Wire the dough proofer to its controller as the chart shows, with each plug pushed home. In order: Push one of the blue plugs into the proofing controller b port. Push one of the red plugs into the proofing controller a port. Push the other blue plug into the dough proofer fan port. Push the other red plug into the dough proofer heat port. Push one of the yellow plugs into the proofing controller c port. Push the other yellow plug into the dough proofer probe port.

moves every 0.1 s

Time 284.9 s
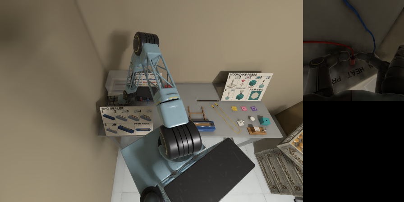C557 R421768413453586522412455487018t500478657i530625657m500519660r470622659e492599400 E468557

R500501500t500502501m500498500r500503497
R500501501t500505501m500495500
Rt500505500m500495500
Rt500505500m500495500r500503497
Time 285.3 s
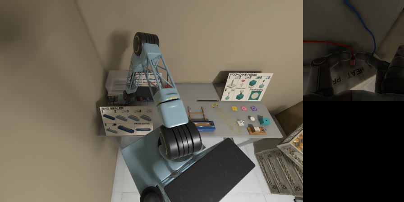C557 R421768413453586522412455487009t500482658i530625657m500515660r470622660e492600401 E468557

R500500500t500504500m500495500
Rt500504500m500495500
Rt500504500m500495500
Rt500502498m500496497
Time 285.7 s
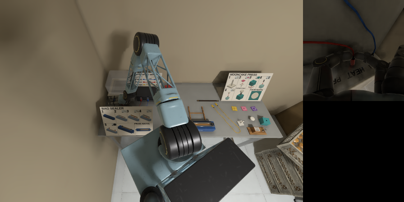C557 R421768413453586522412455487002t500485659i530625657m500511661r470621660e492600401 E468557

Rt500507495i500497503m500487492r500500499
Rt500512492i500493506m500480487r500497503
Rt500513492i500491508m500478486r500494505
Ri500492506m500479487r500494505
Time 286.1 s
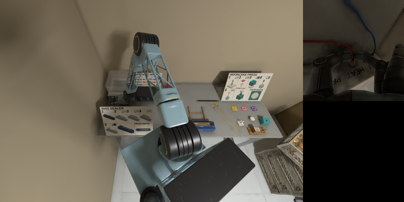C557 R421768413453586522412455487000t500486657i530618663m500509659r470616665e492600401 E468557

Ri500492506r500493505
Ri500494504r500494504
Ri500498501r500496503
R500499500r500495503
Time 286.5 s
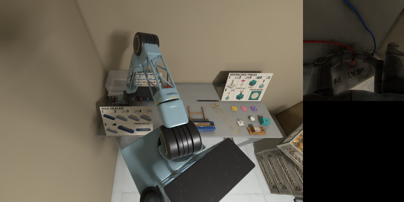C557 R421768413453586522412455487000t500486657i530605672m500509659r470609669e492600401 E468557

R499499500
R499498501i500504497r500498501
R499498501r500497501
R499498502
